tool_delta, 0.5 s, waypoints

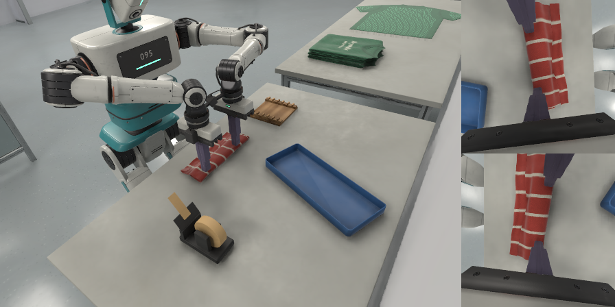R -128 632 718, 0 100 0, 80 0 -60, 0. L -31 632 842, 0 100 0, -80 0 60, 0. Base. Camera 659, -5 63 77, 100 8 0

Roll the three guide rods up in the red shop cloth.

R500512501 L500488502 B500500500
